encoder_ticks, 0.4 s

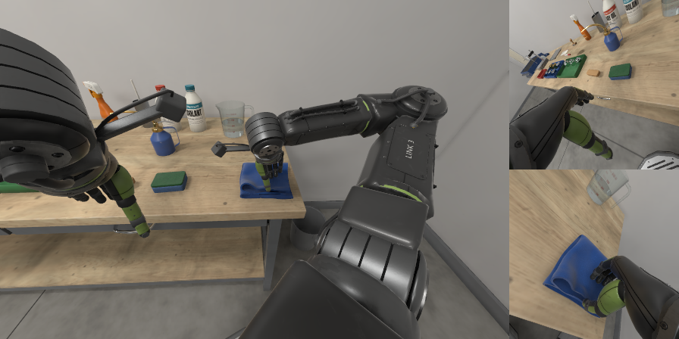R joints -15 107 27 140 79 -101 99, 309 -370 43, -18 -5 -98, 66 -75 -8, 40, tips 15 19 125, 21 74 125, 4 75 125, -12 75 121, -27 77 109. L joints 128 10 -87 110 -88 93 -79, 357 -55 165, 0 0 -100, -100 0 0, 96, tips 15 12 123, 21 -106 124, 4 -106 125, -13 -107 122, -28 -104 102. Torso joints 315. Head -47 39. Camera 79 -65 395, 53 -57 -63, -73 -68 0
1880,3264,2359,3646,2952,900,3179,40,15,19,125,21,74,125,4,75,125,-12,75,121,-27,77,109,3505,2159,1062,3301,1049,3106,1144,96,15,12,123,21,-106,124,4,-106,125,-13,-107,122,-28,-104,102,315,1512,2490

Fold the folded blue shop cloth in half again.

1891,3264,2378,3653,3044,902,3207,40,15,19,125,21,74,125,4,75,125,-12,75,121,-27,77,109,3505,2158,1062,3301,1049,3106,1144,96,15,12,123,21,-106,124,4,-106,125,-13,-107,122,-28,-104,102,315,1512,2490
